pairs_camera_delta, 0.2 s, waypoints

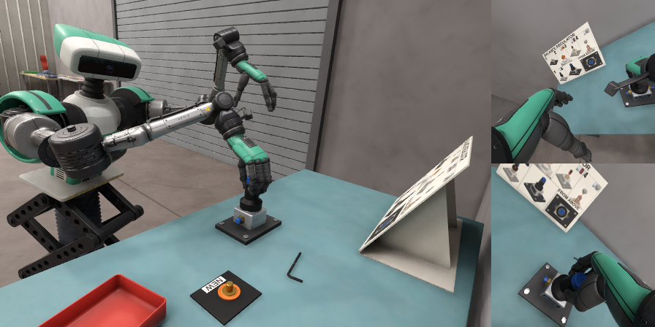R 18 60 745, -7 95 30, 82 23 -52, 28, tips 15 28 123, 22 70 125, 4 72 125, -13 65 122, -28 67 109. L 22 -182 902, -7 95 31, -95 -16 27, 96, tips 15 12 123, 21 -106 124, 4 -106 125, -13 -107 122, -28 -104 102. Camera 399, 7 -95 -31

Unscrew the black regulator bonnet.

R: position x=+1 y=+1 z=+0 rotation rx=+0.6 ry=-8.5 rz=-2.7 grip=-15 thumb thumb_x=+1 thumb_y=+25 thumb_z=-9 index index_x=-1 index_y=-15 index_z=-4 middle middle_x=+1 middle_y=-11 middle_z=-3 ring ring_x=+0 ring_y=+0 ring_z=+0 little little_x=+0 little_y=+1 little_z=+0 | L: position x=+0 y=+0 z=+0
